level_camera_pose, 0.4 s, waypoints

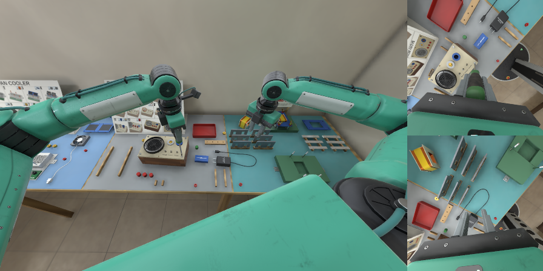R 222 427 396, 0 100 -1, 64 0 -77, 30. L -98 384 339, 1 100 1, 41 0 -91, 29. Base. Head -20 49. Camera 615, 0 75 66, 100 0 0
R555607349500600499564500423030 L475596335501600501541500409029 B500500500 E500500

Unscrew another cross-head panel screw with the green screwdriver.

L475596335500600500451500413000
